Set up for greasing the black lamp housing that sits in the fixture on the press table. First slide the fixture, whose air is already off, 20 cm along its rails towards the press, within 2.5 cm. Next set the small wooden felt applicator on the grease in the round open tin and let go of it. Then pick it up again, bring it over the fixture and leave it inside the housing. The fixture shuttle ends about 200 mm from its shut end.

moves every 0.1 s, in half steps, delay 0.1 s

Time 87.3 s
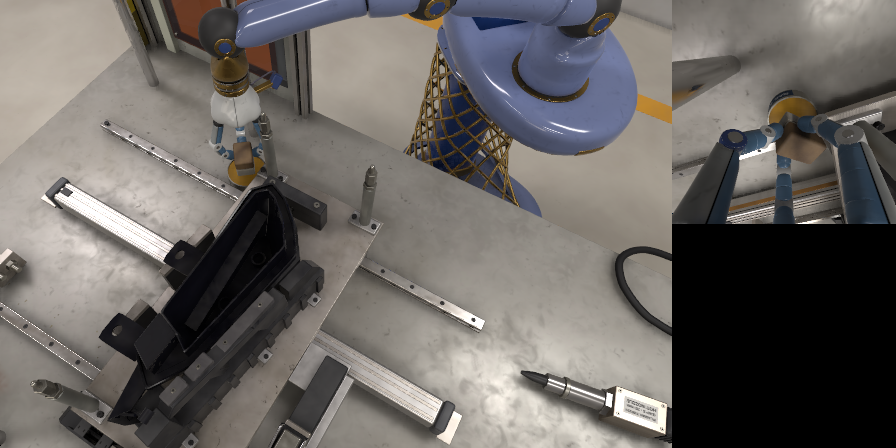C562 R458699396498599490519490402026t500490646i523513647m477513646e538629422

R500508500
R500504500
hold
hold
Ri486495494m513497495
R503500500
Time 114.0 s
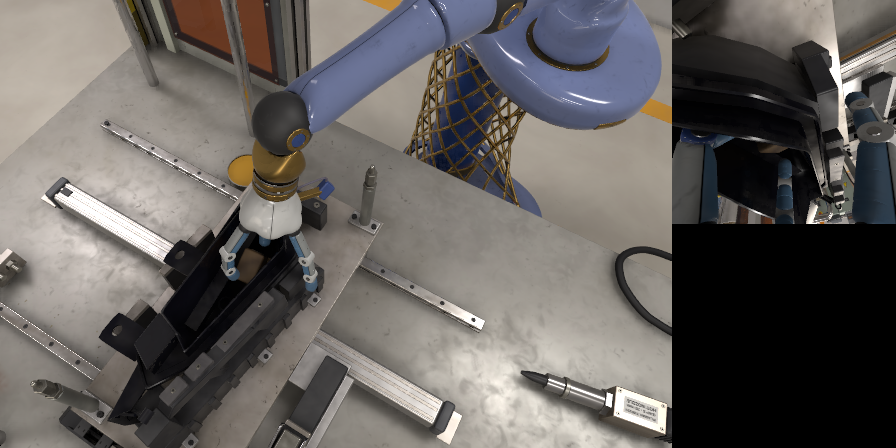C562 R476677327483594472507473404099t500460647i571541647m456526647e552610393

hold
Rt500501499
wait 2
R500496500
R500490500
R500484500
R501480501
R501476501
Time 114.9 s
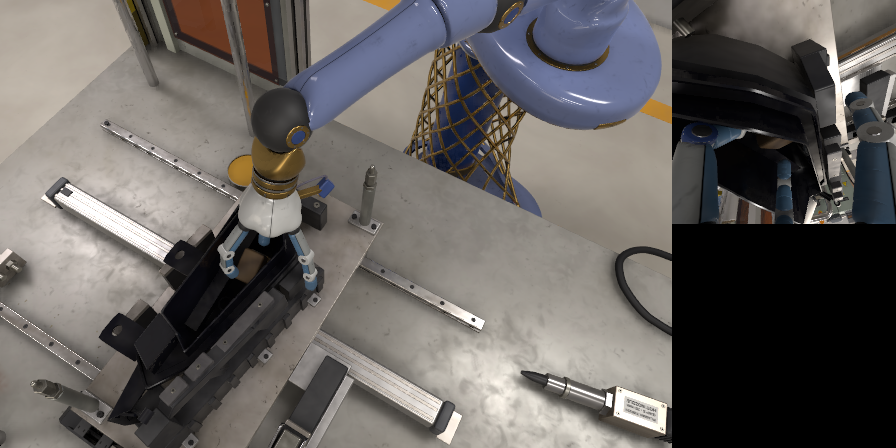C562 R476675327483594472507473404099t500461646i571541647m456526647e552609393

R500470500
R500462500
R503458503
R504454504
R506452503499498501500
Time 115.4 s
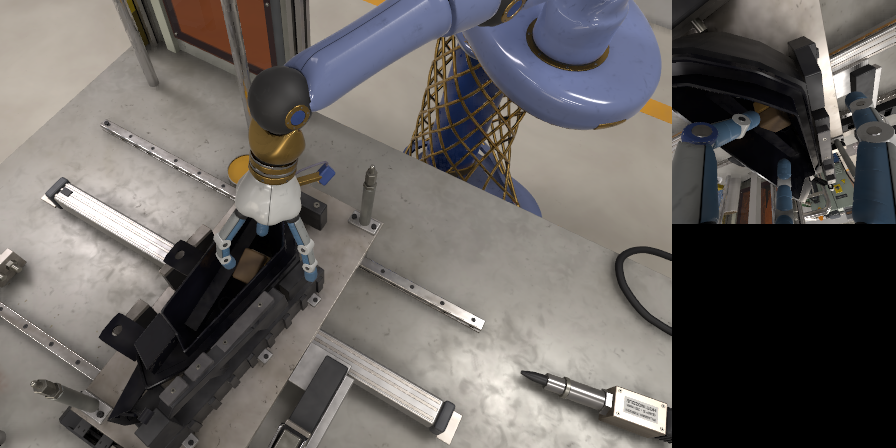C562 R476665328483594472507473404099t500461646i571541647m456526647e553606394

R508450506
R511448509
R512450510
R514456512
R510472508
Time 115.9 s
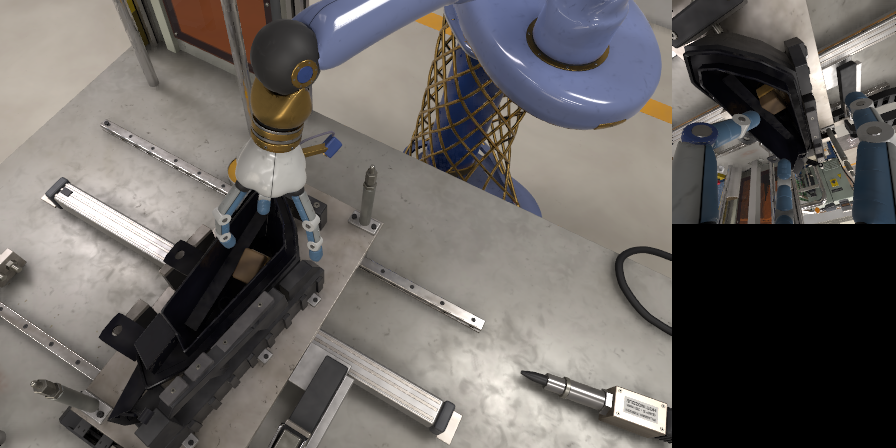C562 R478651330483594471508472404099t500461646i571541647m456526647e556595396

hold
hold
hold
R506494503t500483500i485492501m495502499
R510488505t500478500i485491500m490505499
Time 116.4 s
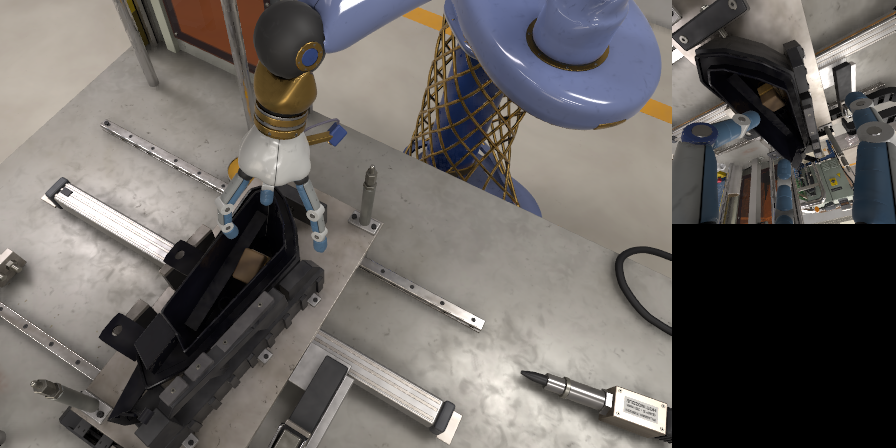C562 R479649331483594471508472404099t500460646i570540647m456526647e557593397

R514480509t500476500i491495499m487508500
R518476511t500480500i504502498m485509500
R521474511t500481500i511507499m485509500
R522474512t500486500i513507500m486508500
R519476512
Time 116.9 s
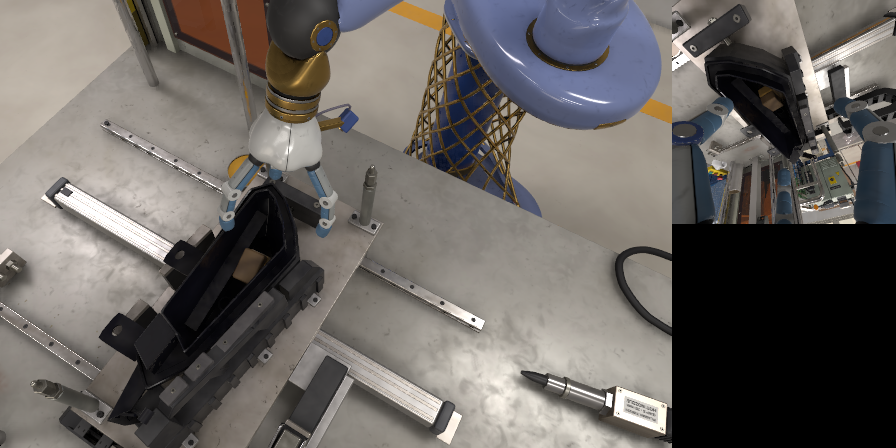C562 R484643333483594471508472404136t500423647i565538647m435538647e562584400

R521476511501500499500t500496500i503502500
R524478511t500499500
R525478512501500499500
R526480514
R525482512501500499500
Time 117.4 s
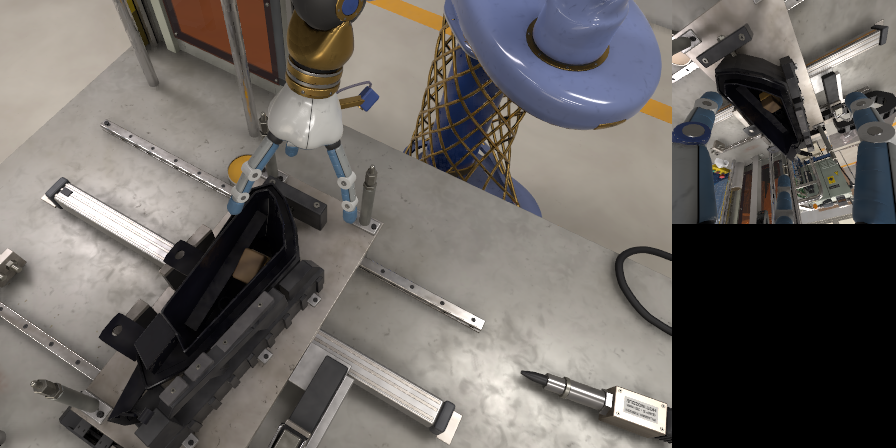C562 R490637336483594471508472404142t500418647i571541647m428541647e568575403

R525482512503500497500
R526482514
R528484513
R528484513501500499500
R528484513502500496500
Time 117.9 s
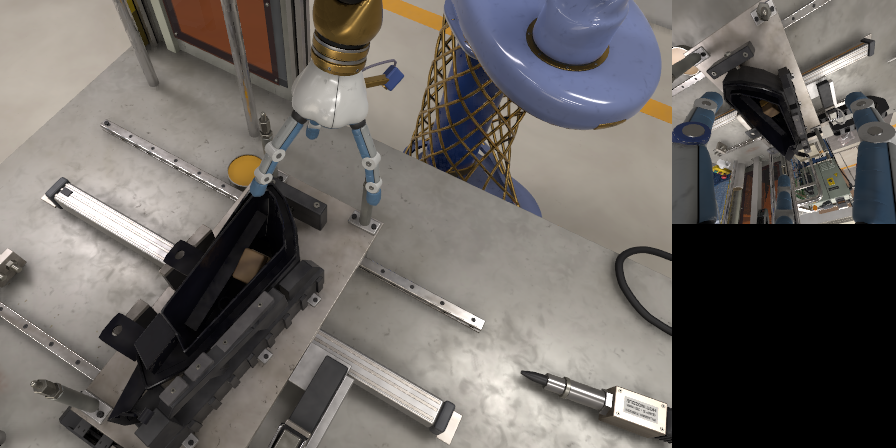C562 R498633340484595472508473404142t500418647i571541647m429541647e574568406

R528486513502500496500
R528488513503500497500
R528488513503500497500
R529488511503500497500
R531490513503500497500
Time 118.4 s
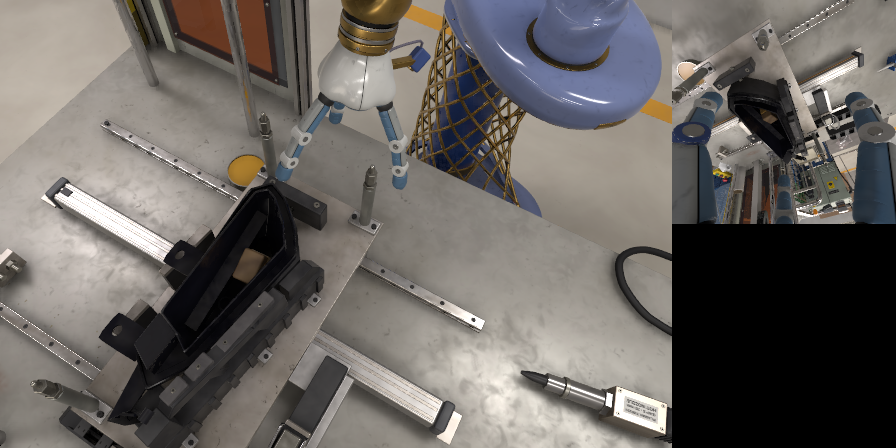C562 R505629344486596474507475403142t500418647i571541647m429541647e579563410

R531490513503500497500
R531490513502500496500
R526492511502500496500
R522494510503500497500
R519496509503500497500
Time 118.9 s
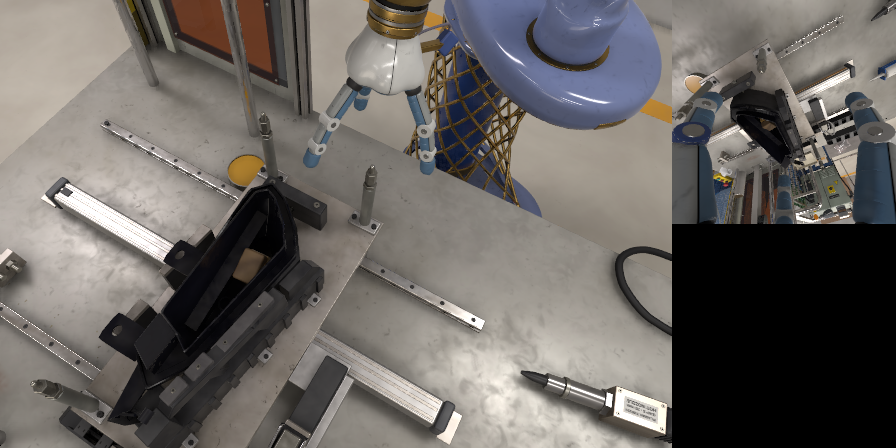C562 R513627347489596476506476403142t500418647i571541647m429541647e585559413

R517496506
R513498505501500499500
R508500503
hold
R503498500
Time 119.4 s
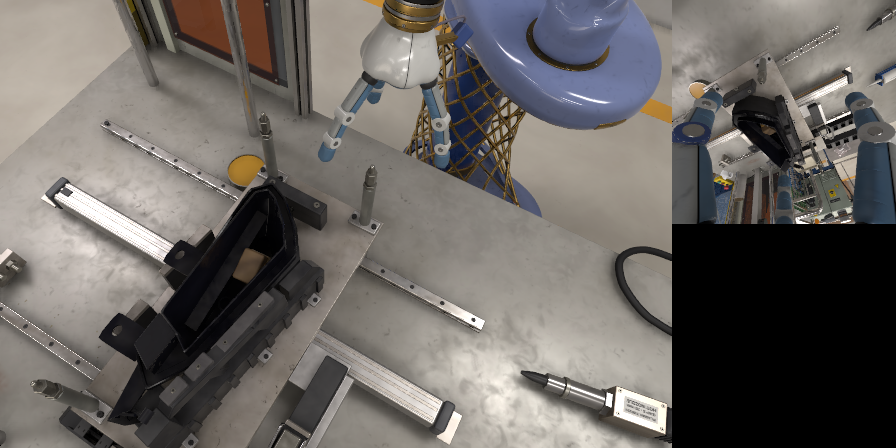C562 R517626348489597477506478403142t500418647i571541647m429541647e587557414

hold
hold
hold
hold
hold
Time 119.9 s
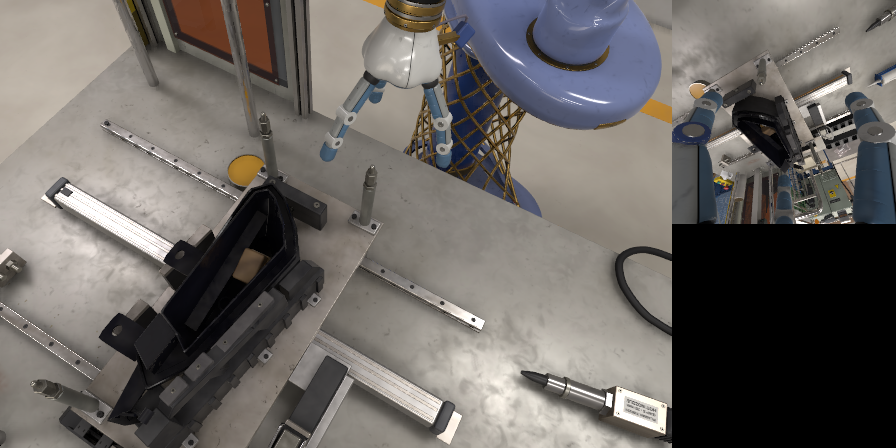C562 R517626348490597477506478403142t500418647i571541647m429541647e587557414

hold
hold
hold
hold
hold
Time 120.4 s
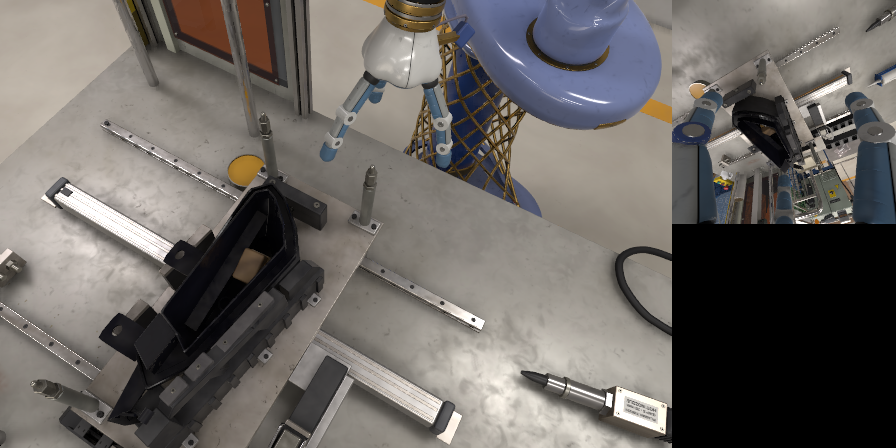C562 R517626348490597477506478403142t500418647i571541647m429541647e587557414

done
